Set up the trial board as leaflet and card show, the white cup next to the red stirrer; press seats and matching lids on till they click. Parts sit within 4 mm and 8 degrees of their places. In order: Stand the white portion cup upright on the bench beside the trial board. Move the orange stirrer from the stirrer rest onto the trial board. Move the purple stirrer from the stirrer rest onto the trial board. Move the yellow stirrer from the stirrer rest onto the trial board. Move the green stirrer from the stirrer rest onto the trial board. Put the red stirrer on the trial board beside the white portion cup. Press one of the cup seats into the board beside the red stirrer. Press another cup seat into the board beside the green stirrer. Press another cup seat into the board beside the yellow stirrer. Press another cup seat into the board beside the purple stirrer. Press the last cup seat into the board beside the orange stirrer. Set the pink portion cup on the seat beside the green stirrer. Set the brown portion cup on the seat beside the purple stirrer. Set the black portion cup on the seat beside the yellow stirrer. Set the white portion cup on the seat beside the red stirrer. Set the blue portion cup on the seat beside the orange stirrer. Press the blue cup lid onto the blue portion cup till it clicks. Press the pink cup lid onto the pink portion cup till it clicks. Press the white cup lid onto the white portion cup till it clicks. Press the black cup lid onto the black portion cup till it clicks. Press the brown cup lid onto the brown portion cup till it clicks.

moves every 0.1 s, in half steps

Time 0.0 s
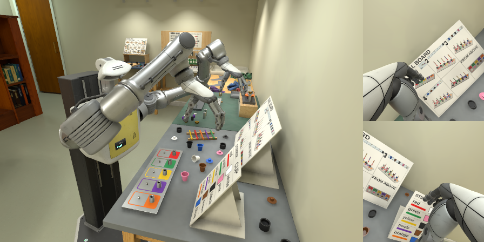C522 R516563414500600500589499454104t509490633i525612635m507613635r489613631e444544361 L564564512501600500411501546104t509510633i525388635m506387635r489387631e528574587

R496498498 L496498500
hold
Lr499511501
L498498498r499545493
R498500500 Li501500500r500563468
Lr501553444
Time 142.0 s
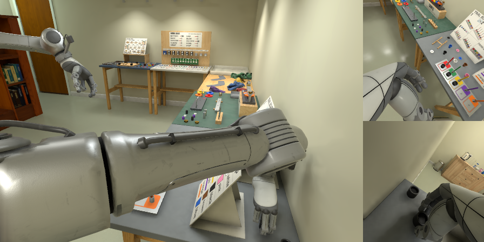C522 R565631368503600499472500404032t515527634i525574636m507575635r490543571e534537330 L399552461530572438460450423046t513481634i526418636m507418636r489457571e298498426

Rt501504500i500495500m500495500
Rt500504499i500498499m500498499
Rt501516496i499493498m500493498r500500498
R500494496t503527491i498488496m499488495r500500497
R498470496t502526491i498487496r500500497
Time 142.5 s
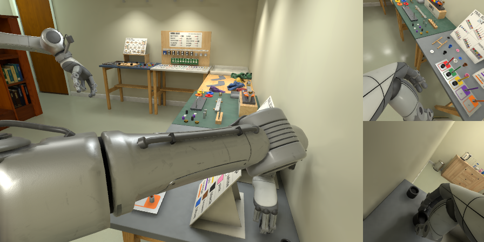C522 R565631368503600499472500404024t515531634i525571635m507571635r490543569e534537330 L399552461530572438460450423046t513481634i526418636m507418636r489457571e298498426

R498440496t502522493r500500497
R500408496t501516495i499490497m500491497r500500497
R500386498t501517495i499489497r500500497
R504378496500498500500t501518494r500500497e505420486
R506382494t501518495i498490498r500501497e499422488
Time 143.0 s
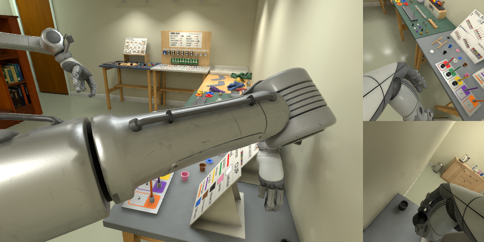C522 R565608368504600499473500404024t515531634i526571635m506570635r490543565e537519325 L399551461530572438460450423046t513481634i526418636m507418636r489457571e298498426

R504384492498496502500t501516496i498491498m500492498r500501497
R498384494498496502500t500515496m500493498
R494382496498494500500t500514496i499492498m500494498r500501498
R488386501500494500500t500512497i499494498m500495498
R465398514500494500500t500511497r499501499
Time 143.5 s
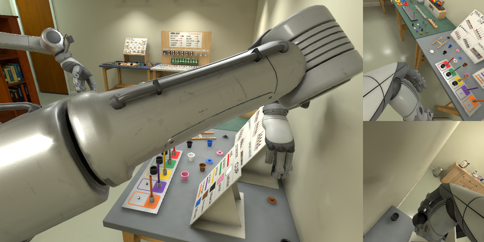C522 R564576368504600499478500402024t515530634i526571635m506570635r489545561e536500320 L399552461530572438460450423046t513481634i526418636m507418636r489457571e298498426

R437416527500494502500t500510497m500496498r499502499
R412446540498494502500t499509498
R396472549498496500500t500512497e472478541
R390490549498496500500t500515496i499492498m500494498e470486547
R390496547500496502500t500517495e470492549
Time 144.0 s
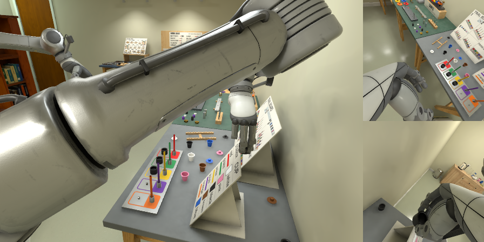C522 R540566379504600499483499402024t515530634i526571635m506570635r489547560e530491325 L399552461530572438460450423046t513481634i526418636m507418636r489457571e299498426

R394496545500496502500t500517495i499491498m500493498
R396498545500496502500t500517496
R392500547500494502500t500516496
R392502545t500515496
R390502545502496502500t499513497i498493498m500494498
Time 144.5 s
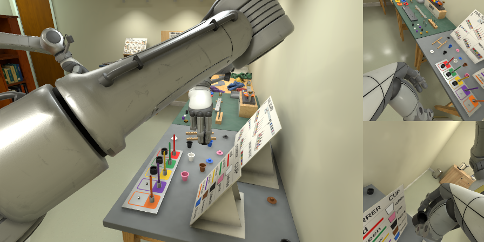C522 R513566392504600498486499401024t515530634i526571635m506570635r489547560e522490338 L399552461530572438460450423046t513481634i526418636m507418636r489457571e299498426

R390504545502496502500t499511497i498494498m500495498e451504562
R388504547500494502500t499510497m500496498
R390504549500494502500t499510498i499495499
R392504553t499511498
R396506555502496502500t499514496i499493498m500495498
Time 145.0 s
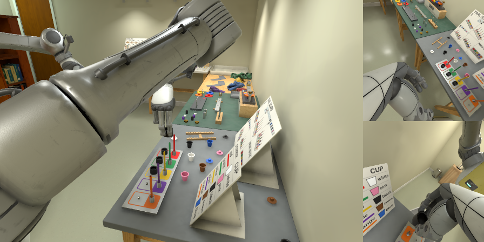C522 R487567404504600498491499400025t515530634i525571635m506570635r489547560e508492354 L399552461530572438460450423046t513481634i526418636m507418636r489457571e299498426

R400518550502494500500t499514496
R406534542502494500500t499512496i499493498
R427566529502494502500t499511497
R453594518502494502500t499513497
R478612505502494500500t499516496i499492498m500494498e473570531
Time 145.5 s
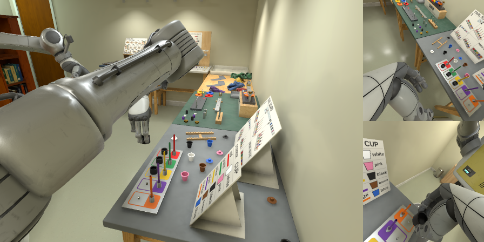C522 R466582414504600498496499400024t515530634i526571635m506570635r489547560e493503367 L399552461530572438460450423046t513481634i526418636m507418636r489457571e299498426

R492616496502494500500t499517496i499491498m500493498e481568523
R500614494t499516496
R500614494502496502500t499514496
R500612496502494500500t498512496i499493498m500495498
R502608496502494500500t498511497i499494498
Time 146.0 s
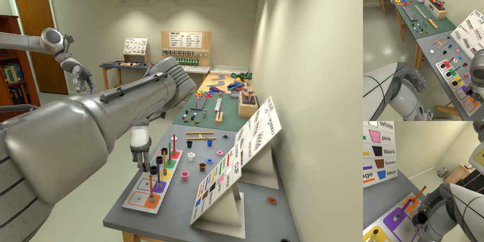C522 R465612414504600499501499400024t515530634i526571635m506570635r489547560e489521372 L399551461530572438460450423046t513481634i526418636m507418636r489457571e299498426

R500588496t498509498i499495499m501496499
R500562494502498500500t498510498i499494499
R500532494t498512497
Rt498512497
Rt498507498i499497499m500498499
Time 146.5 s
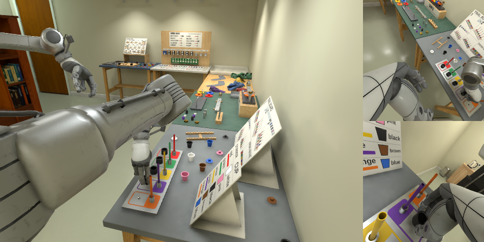C522 R465624414504600499502499400025t515530634i526571636m507570635r489547560e487532372 L399551461530572438460450423046t513481634i526418636m507418636r489457571e299498426

Rt498505499r500499501
Rt498505499r500499502
Rt498506499r501499503
Rt498507498
R500496498t498508498i499496499
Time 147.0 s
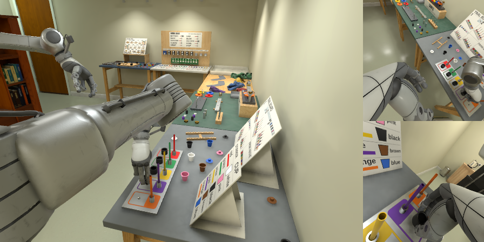C522 R465624414504600499502499400025t515529634i526571636m507570635r489546563e487532372 L399552461530572438460450423046t513481634i526418636m507418636r489457571e299498426

Rt498508498r500500499
Rt498508498m499497499
Rt498509498i499495499r499500498
Rt498509498
R500502498500500504500t498509498r500501499
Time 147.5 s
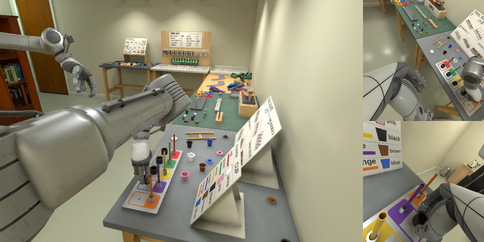C522 R465624414503600499502499400025t515529634i526571636m506570635r489546561e487532373 L399552461530572438460450423046t513481634i526418636m507418636r489457571e299498426

R498508500500500508500t498509498
R498508500500500510500t498508498
R500504498t498508498
Rt498508498
Rt498508498
Rt498508498
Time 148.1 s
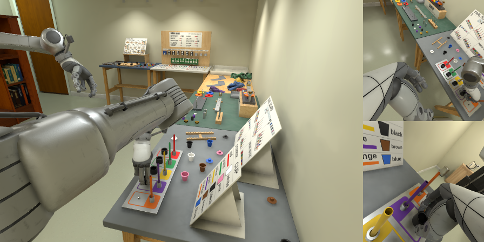C522 R465625414498600499502499400025t515529634i526571636m506570635r489547561e488534372 L399552461530572438460450423046t513481634i526418636m507418636r489457571e299498426

R500500498t498508498
R502502498500500498500t498507498
R502506498t498507498
R502510496t498508498
R500514496t498509498
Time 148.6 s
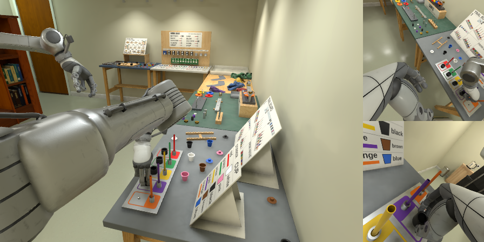C522 R465627414499600499502499400025t515529634i526571636m506570635r489547561e487535372 L399552461530572438460450423046t513481634i526418636m507418636r489457571e299498426

R498516498t498510498m500496499
R498512498t498510498
Rt497510498i499494498
Rt498511497i499493498m500495498
Rt498513497
Rt498514496i499492498m500494498
R500502498t497511497i499493498m500495498
R500498498t497509498i499494499m501496499
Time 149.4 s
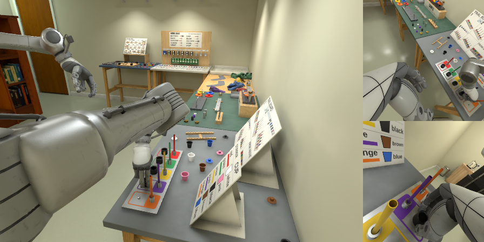C522 R465628415499600499502499400024t515530634i526571635m506570635r489547561e486537372 L399552461530572438460450423046t513481634i526418636m507418636r489457571e299498426

R500492498t497507499i499495499m501497500
R500488498t497506499i499495499
R500486498t497505499i499496499m500497499r500499501
Rt498504499
Rt498504499r500499502
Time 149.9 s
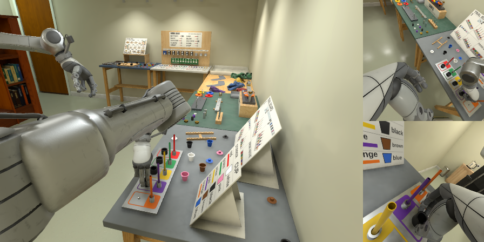C522 R465627415499600499502499400026t515530634i526572636m507571636r489546561e487536372 L399552461530572438460450423046t513481634i526418636m507418636r489457571e299498426

Rt498504499
Rt498504499r500499502
Rt499502499i500498499m500498499r500500501
R498494498t500501500i500499500m500500501r500500499
R498492498t500499500i500501500m500501500
hold
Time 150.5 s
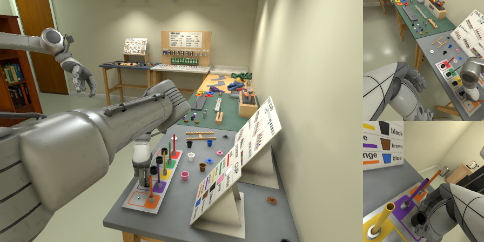C522 R465626415499600499502499400028t515529634i526574636m507573636r489545562e487535372 L399551461530572438460450423046t513481634i526418636m507418636r489457571e299498426

R504480494t500498500i499501500m500501499
R507456488
R515426485500498498500t499495500i500504500m500505500
R521404483t499493500i500507500m500508500r500499504
R527390485t499493500i500507500m500508500r500499506e524420489
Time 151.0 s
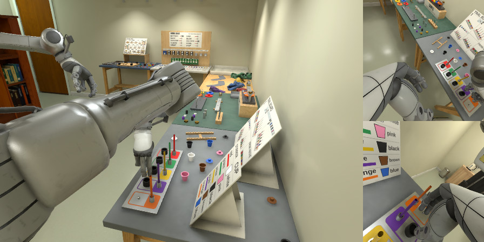C522 R468610413500600500503500400040t514523634i526579636m507579636r489545564e492524370 L399552461530572438460450423046t513481634i526418636m507418636r489457571e299498426

R533390485498498498500t499495500r500499506
R533392483m499502500r500499505
R531392481
R531390479r500500502
R529392481498498498500r500500501
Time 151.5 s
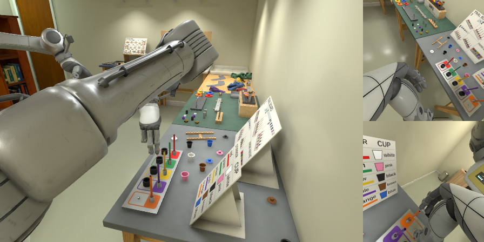C522 R476582409501600499504499400047t513519634i526582636m507582636r489544571e500503363 L399552461530572438460450423046t513481634i526418636m507418636r489457571e299498426

R535394474
R546402464500498498500e522432459
R566418455500498498500
R584440448
R594464442498498498500
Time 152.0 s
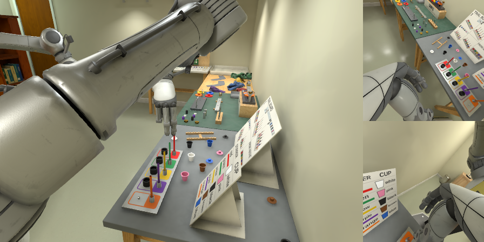C522 R492562399503600500506500400047t513519634i526582636m507582636r489543571e508486351 L399551461530572438460450423046t513481634i526418636m507418636r489457571e299498426

R595486436
R595500436498498498500
R597506436
R595506438500498498500e541496442
R597504438500498496500e535494442
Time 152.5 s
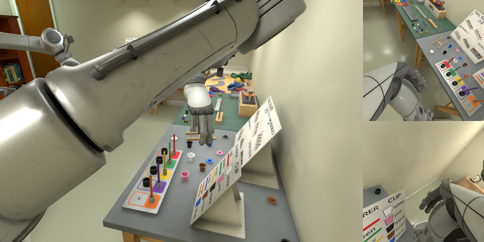C522 R514562385503600500508500400047t513519634i526582636m507582636r489543571e522483333 L399552461530572438460450423046t513481634i526418636m507418636r489457571e299498426

R599500436e533496442
R601498433e533500440
R601498435500498498500
R599498436
R597504440500498496500
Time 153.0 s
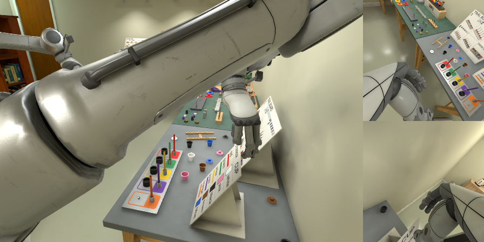C522 R540562370505600500509500400047t513519634i526582636m507582636r489543571e531482316 L399551461530572438460450423046t513481634i526418636m507418636r489457571e299498426

R597516442
R592536448500498496500
R580558454e519530483
R564578463500498496500
R551592472
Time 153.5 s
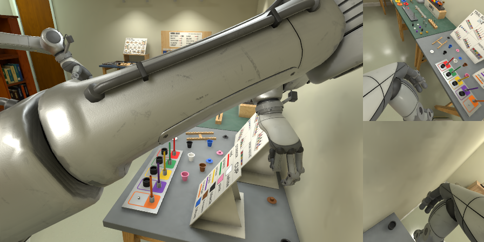C522 R563575357507600500511499401047t513519634i526582636m507582636r489543571e536488308 L399551461530572438460450423046t513481634i526418636m507418636r489457571e299498426

R543602474
R539606470502498498500
R537608470502496496500
R533610473
R525612481
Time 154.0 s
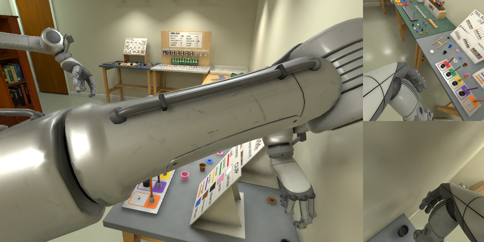C522 R572603350508600500512499401047t513519634i526582636m507582636r489543571e541504308 L399551461530572438460450423046t513481634i526418636m507418636r489457571e298498426

R512610489
R502598496e501566530
R498578498e497550528
R498548498e497532520
R498520498e498518510
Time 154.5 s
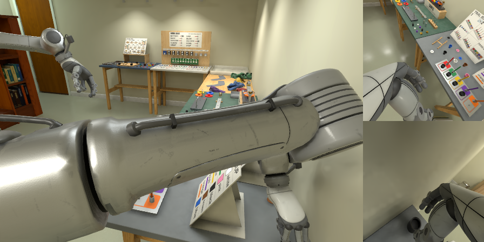C522 R573623350508600500512499401047t513519634i526582636m507582636r489543571e542518314 L399552461530572438460450423046t513481634i526418636m507418636r489457571e298498426

Re500510502
R500500498
hold
hold
hold
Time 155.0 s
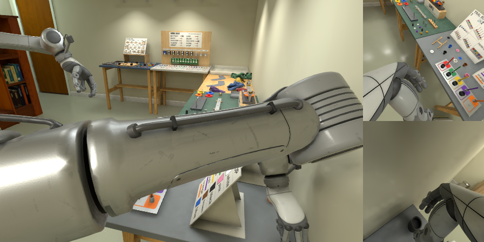C522 R574623350509600500513499401047t513519634i526582636m507582636r489543571e542519314 L399552461530572438460450423046t513481634i526418636m507418636r489457571e299498426

R500518496
R502536496
R502544496
R502534498
R500518500
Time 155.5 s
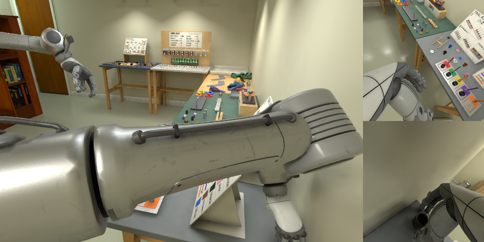C522 R574631350508600500513499401047t513519634i526582636m507582636r489543571e542525315 L399552461530572438460450423046t513481634i526418636m507418636r489457571e299498426

R500504498
hold
R500498496
Rt500502500i500496500m500498500
Rt501506500i500493500m500494500
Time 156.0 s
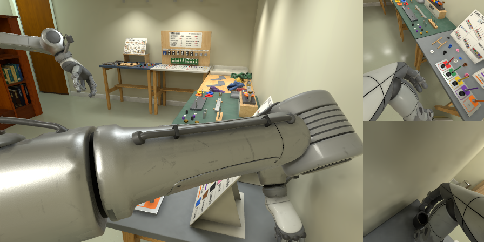C522 R574631350509600500513499401044t514520634i526580636m506581636r489543571e542525316 L399551461530572438460450423046t513481634i526418636m507418636r489457571e298498426

Rt501509500i500493500m500491500
Rt501507500i500492500m500494500
Rt501504500m500494500
Rt501504500m500496500
Rt501508498i499494498m500496498
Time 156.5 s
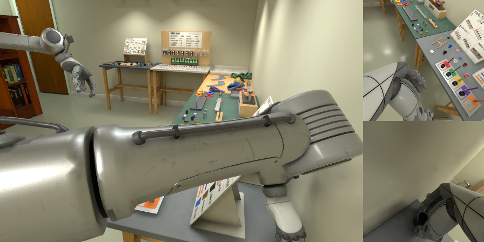C522 R574631350509600500513499401027t515528635i526571636m506572636r489543571e542525315 L399552461530572438460450423046t513481634i526418636m507418636r489457571e299498426

Rt501516496i499491497m500493497r500500497
R500494498t501518495i499490497m500492497
R500470498t501516496m500493498r500500497
R498440498t501516496m500493498r500500497
R498408500t501516496r500500497
